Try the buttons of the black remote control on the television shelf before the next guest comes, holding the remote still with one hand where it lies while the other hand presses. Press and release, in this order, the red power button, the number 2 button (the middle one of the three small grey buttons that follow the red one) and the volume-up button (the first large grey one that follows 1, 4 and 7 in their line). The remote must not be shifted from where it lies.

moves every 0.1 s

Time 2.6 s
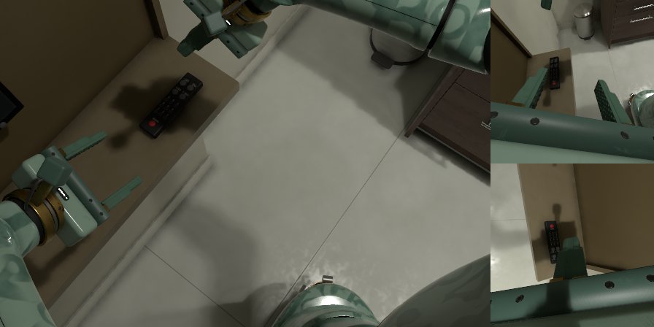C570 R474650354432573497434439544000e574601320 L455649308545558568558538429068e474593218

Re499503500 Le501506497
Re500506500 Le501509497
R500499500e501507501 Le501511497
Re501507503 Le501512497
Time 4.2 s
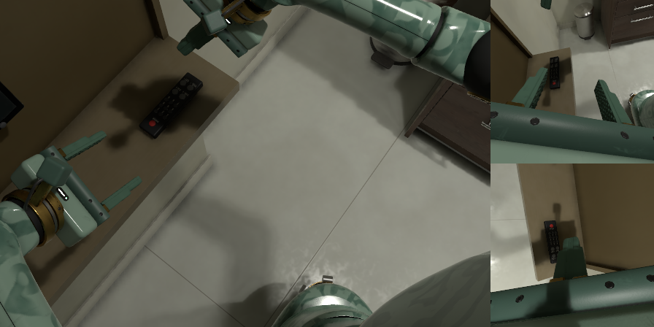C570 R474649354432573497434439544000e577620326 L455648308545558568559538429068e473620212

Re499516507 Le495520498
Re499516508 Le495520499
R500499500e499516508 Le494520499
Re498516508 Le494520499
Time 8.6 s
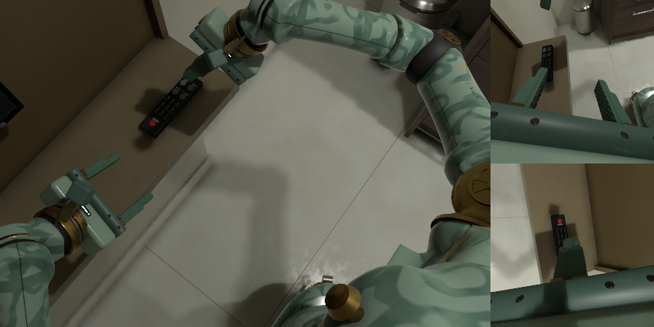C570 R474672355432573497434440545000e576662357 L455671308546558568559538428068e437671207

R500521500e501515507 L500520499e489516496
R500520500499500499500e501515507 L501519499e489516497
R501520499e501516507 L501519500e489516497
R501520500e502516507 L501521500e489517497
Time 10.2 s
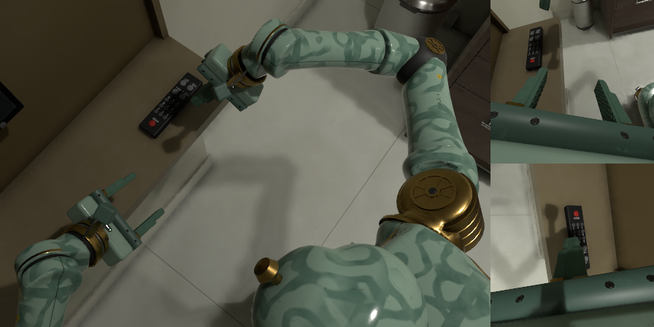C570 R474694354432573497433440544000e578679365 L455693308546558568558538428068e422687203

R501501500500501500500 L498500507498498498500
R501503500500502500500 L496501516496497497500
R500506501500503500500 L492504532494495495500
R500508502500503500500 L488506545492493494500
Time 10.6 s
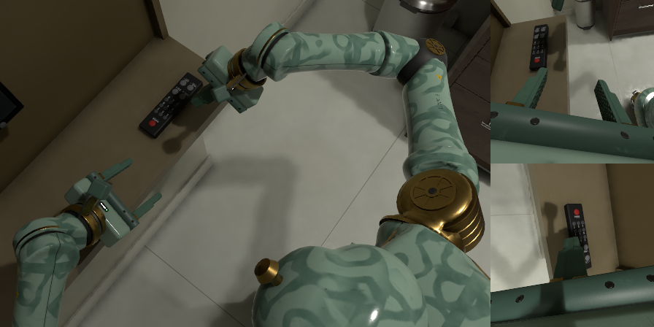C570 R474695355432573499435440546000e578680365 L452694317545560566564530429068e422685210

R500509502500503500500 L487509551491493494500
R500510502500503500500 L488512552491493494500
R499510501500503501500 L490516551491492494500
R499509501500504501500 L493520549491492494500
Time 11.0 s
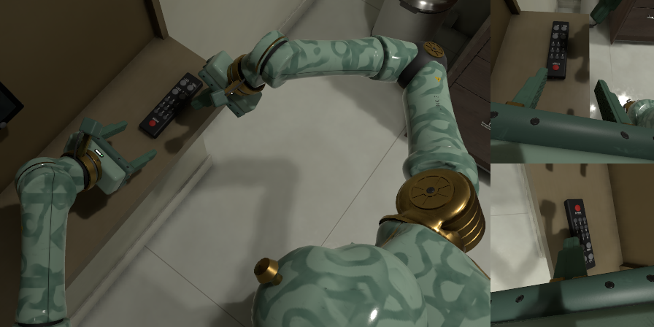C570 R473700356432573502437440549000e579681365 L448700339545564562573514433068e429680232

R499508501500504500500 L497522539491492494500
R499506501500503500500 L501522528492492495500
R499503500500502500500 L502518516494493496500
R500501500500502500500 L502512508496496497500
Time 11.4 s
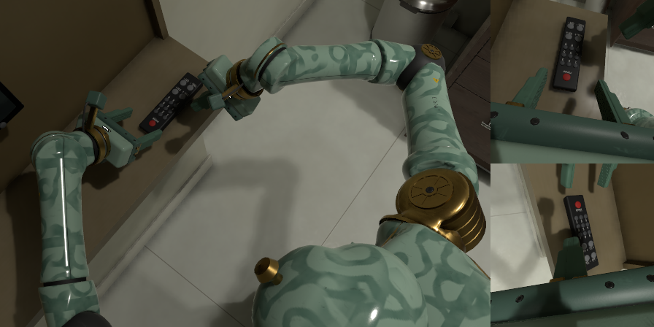C570 R473702356432573505439440552000e579683364 L448708349545567559579501439068e438678246

R500500500 L501506503498498499500
hold
hold
hold
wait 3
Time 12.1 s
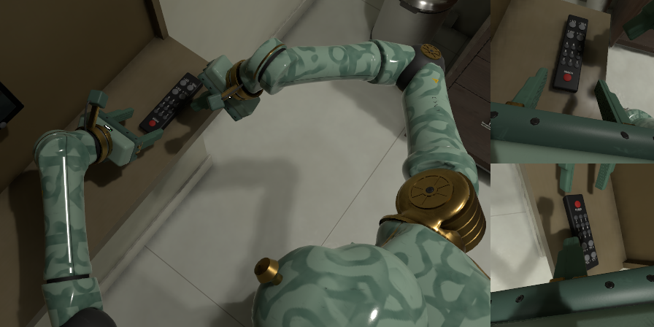C570 R473702356432573505440440552000e579683364 L448709350544568559580500440068e440678247

R501499499
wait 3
R497500499 L501504502
R493501498 L501509504
R487503498 L502514505
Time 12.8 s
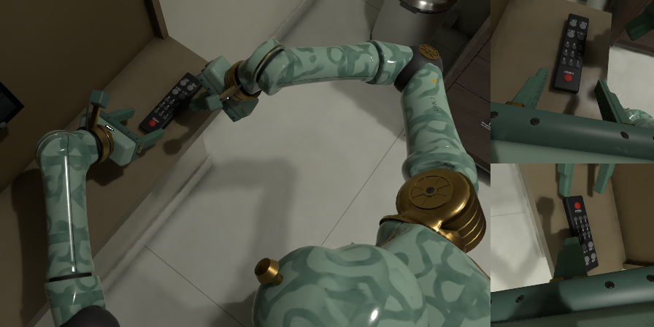C570 R472702356432573505440440552000e577684364 L448711351544568559580500440068e441678248

R482504497 L501518505500501500500
R475506496 L501518504
R469508495 L500516502500500500492
R466510495 L500512500
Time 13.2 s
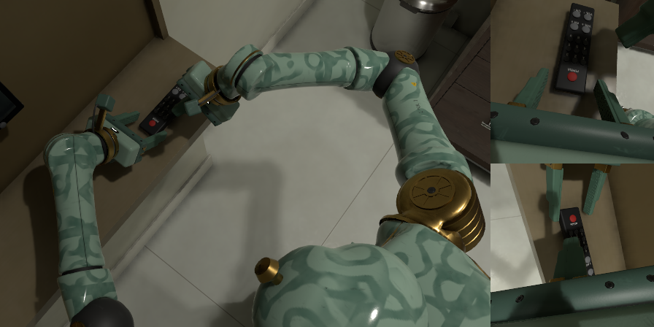C570 R461705355432573505439440552000e566688363 L448718353545568558579500439060e445680251

R467511495 L500507500500500500488
R470511495
R475510496 L501500500500500500491
R484508497
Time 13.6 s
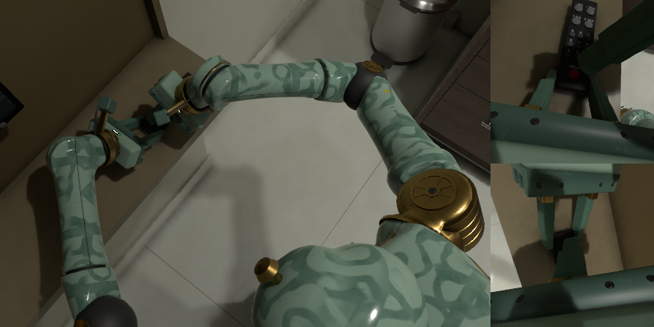C570 R448710353432573505439440552000e554692360 L448720353545568558579500439044e445681252

R492506499
R497503500
R499501500 L500500499500500501492
hold
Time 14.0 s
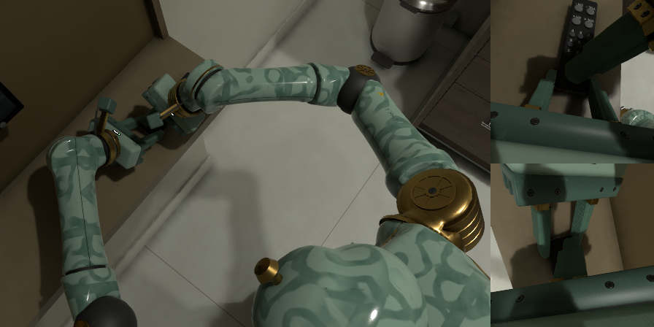C570 R446712353432573505440440552000e552693359 L448720353545568558579500439044e445681252

hold
R501503499 L500500499500500500500
R501506499
R501507500
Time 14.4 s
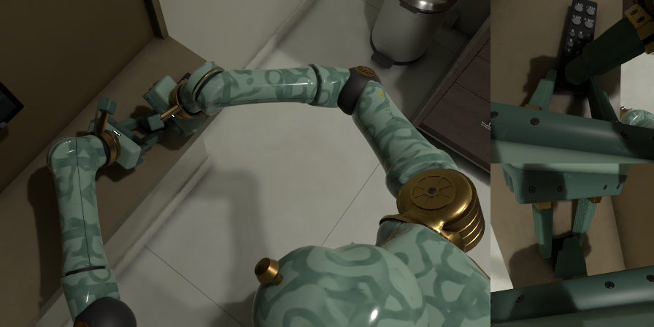C570 R446713353432573505440440552000e552693359 L448720353545568558579500439044e445681251

R501506500
R500504500
R500502500
R500496500
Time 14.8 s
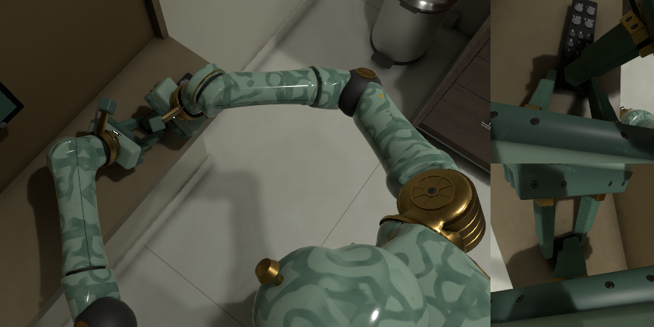C570 R446715353432573505440440552000e553694359 L448720353545568558579500439044e445681251

R501490501
R506489507 L500500500
R511493513
R510499513
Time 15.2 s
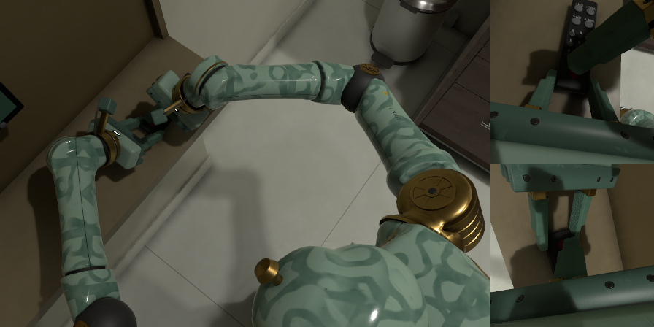C570 R449711356432573505440440552000e555692360 L448720353545568558579500439044e445681251

R507503509
R503506503
R501507501
R500506500
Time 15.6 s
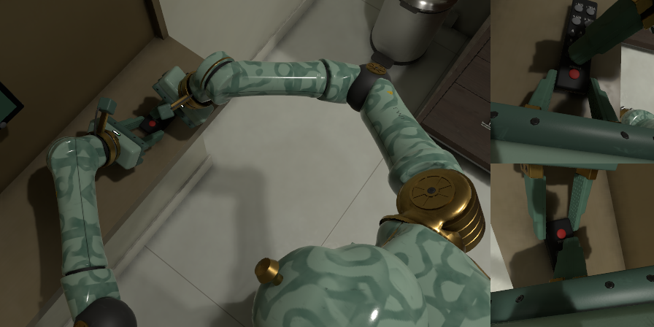C570 R450714358432573505440440552000e557693360 L448720353545568558579500439044e445681251

R501505500
R501504499
R501502499
R501496500500500499500
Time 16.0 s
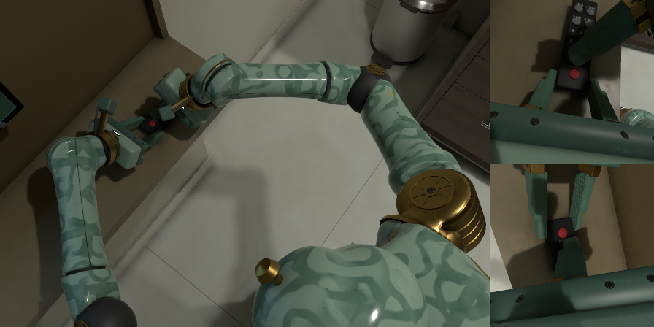C570 R450714358431573506440439552000e557693360 L448720353545568558579500439044e445681252

R502490501
R507489506
R513492512
R521496519
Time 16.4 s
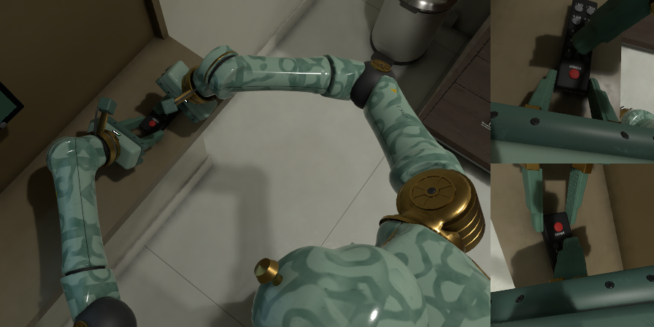C570 R453711361432573506439440552000e560691361 L448720353545568558579500439044e445681252

R525499523
R521503519
R513505511
R505506504
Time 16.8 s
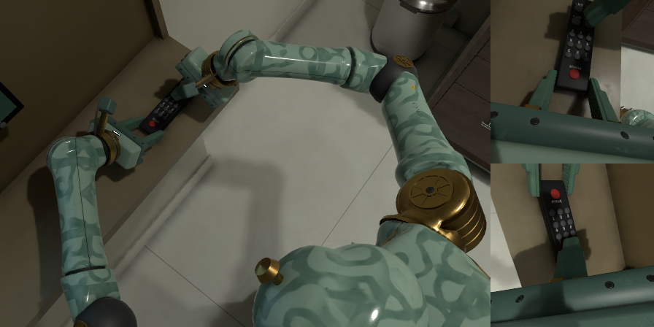C570 R461712368432573506440440552000e569689363 L448720353545568558579500439044e445681251

R502507501
R500507500
R500505500
R500503500
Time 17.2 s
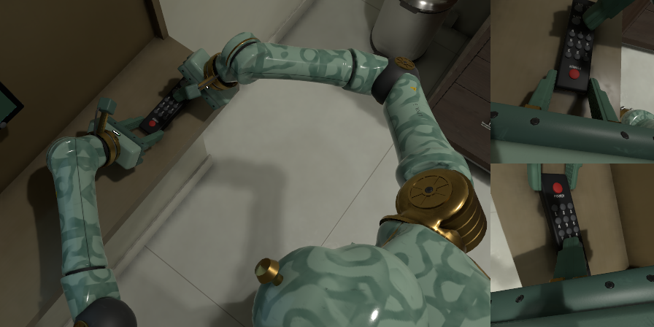C570 R462714369432573506440440552000e569690362 L448720353545568558579500439044e445681252

R500502500
R500496500
R500491500
R500491499
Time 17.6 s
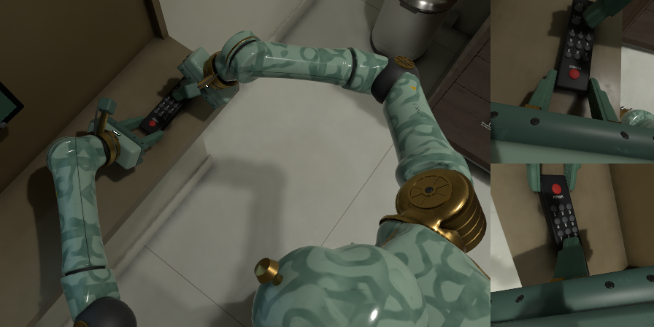C570 R462713369432573506439440552000e569690362 L448720353545568558579500439044e445681251

hold
hold
hold
L500500500500500500520
hold
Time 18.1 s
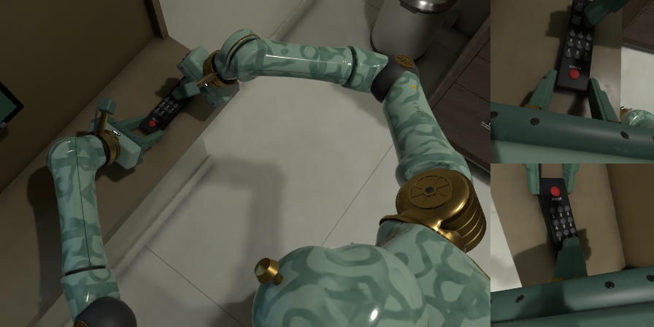C570 R462712368432573506440440552000e569689363 L448720353545568558579500439044e445681252

hold
hold
hold
hold
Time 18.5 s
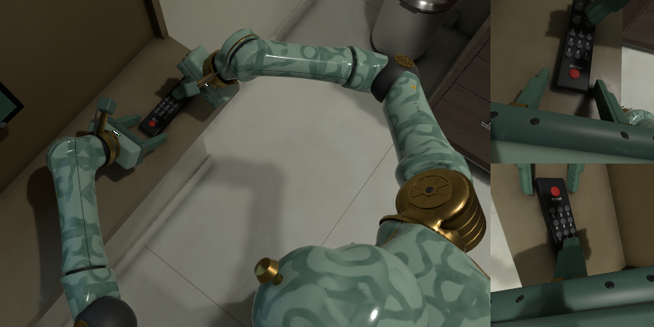C570 R461712368432573506439440552000e569689363 L448720353545568558579500439064e445681252

R501499500 L501499500
R501499500
R501496500 L500496498500500500504
R502491500 L498492496
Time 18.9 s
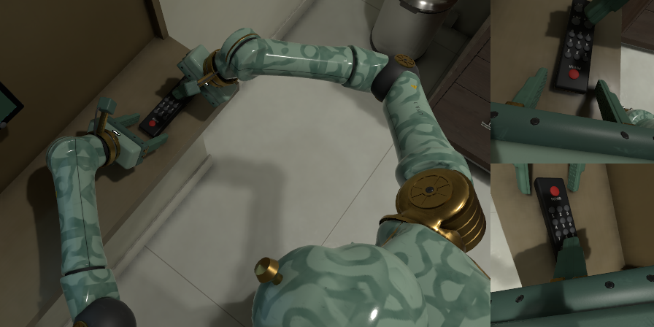C570 R462711369432573506439440552000e569689363 L448719352545568558579500439068e445681251

R506480499 L496484490
R512468498 L496474483
R518461498500500500537 L498469476
R524461498 L501469472
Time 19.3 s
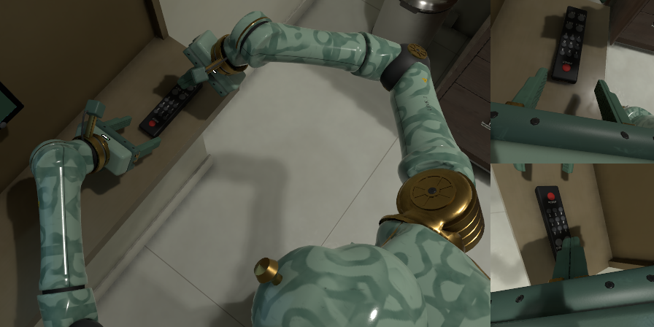C570 R467698368432573506440440552015e572683365 L447709345545568558579500439068e437680244

R527467498500500500540 L504474471500500500521
R527473498500500500540 L506478472
R522480497500500500540 L506484477500501500522
R516487498500500500540 L505490485
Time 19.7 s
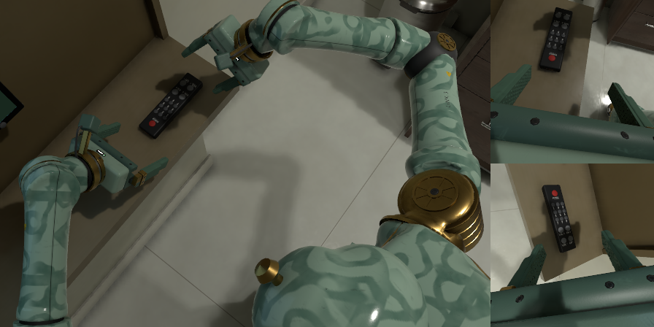C570 R478688367432573506440439552095e581676366 L449701334544568559580501439110e429679232

R509494499499499499530 L503495492
hold
R501499500500500500500
hold
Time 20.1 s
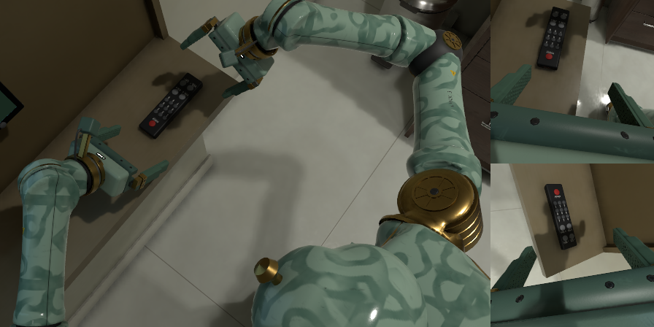C570 R479687367432573506439440552110e583674366 L449700333545568558579500439110e428679231

hold
hold
hold
hold
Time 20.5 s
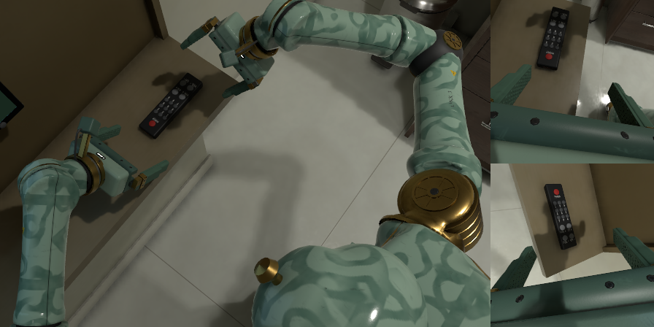C570 R479687367432573506439440552110e583674366 L449700333545568558579500439110e428679231

hold
hold
hold
